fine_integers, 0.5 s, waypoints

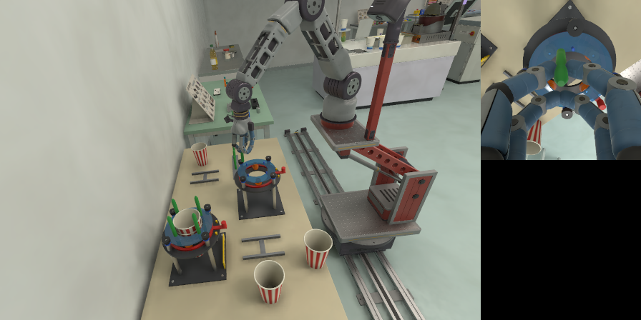R 726 243 296, 1 0 -100, -65 -76 -1, 6, tips 18 -10 146, 18 12 146, -18 4 144, -18 -6 144. Base. Camera 739 1102 830, 1 -83 -56, -99 6 -11
72597,24340,29610,-29397,10944,-177,622,1825,-1043,14601,1842,1179,14598,-1842,380,14370,-1842,-583,14371,0,0,0

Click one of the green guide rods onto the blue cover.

71046,30705,28080,-29735,9891,-83,0,1825,35,14110,1942,-611,13807,-1842,-708,13881,-1842,497,13888,0,2,1
